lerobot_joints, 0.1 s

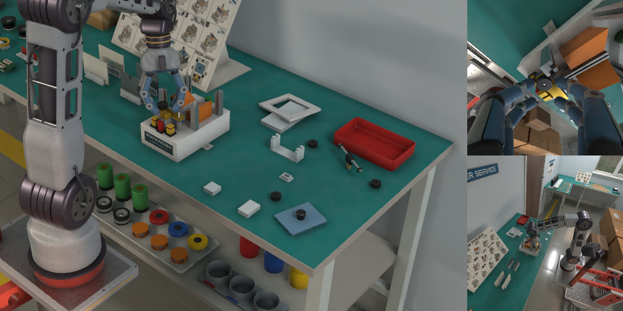R joints -14 4 115 -10 73 55, 685 47 117, -15 -21 -97, 80 -60 1, 32, tips 18 -24 147, 18 24 147, -18 23 147, -18 -23 146. Torso joints 156. Base. Camera -389 -1053 1100, 62 51 -59, 64 -76 2
{"j1.pos": -13.9, "j2.pos": 4.2, "j3.pos": 114.7, "j4.pos": -10.3, "j5.pos": 72.9, "j6.pos": 54.5, "grip.pos": 25, "thumb_x.pos": 18.2, "thumb_y.pos": -23.6, "thumb_z.pos": 146.8, "index_x.pos": 18.4, "index_y.pos": 24.1, "index_z.pos": 146.9, "middle_x.pos": -18.4, "middle_y.pos": 23.2, "middle_z.pos": 146.6, "ring_x.pos": -18.4, "ring_y.pos": -22.8, "ring_z.pos": 146.2, "t1.pos": 155.5, "forward.pos": 0.0, "left.pos": 0.0, "turn_left.pos": 0.0}

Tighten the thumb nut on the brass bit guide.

{"j1.pos": -14.8, "j2.pos": 3.4, "j3.pos": 115.6, "j4.pos": -12.1, "j5.pos": 71.2, "j6.pos": 46.4, "grip.pos": 25, "thumb_x.pos": 18.2, "thumb_y.pos": -24.1, "thumb_z.pos": 146.6, "index_x.pos": 18.4, "index_y.pos": 23.9, "index_z.pos": 147.0, "middle_x.pos": -18.4, "middle_y.pos": 23.3, "middle_z.pos": 146.7, "ring_x.pos": -18.4, "ring_y.pos": -22.6, "ring_z.pos": 146.1, "t1.pos": 155.5, "forward.pos": 0.0, "left.pos": -0.1, "turn_left.pos": 0.0}
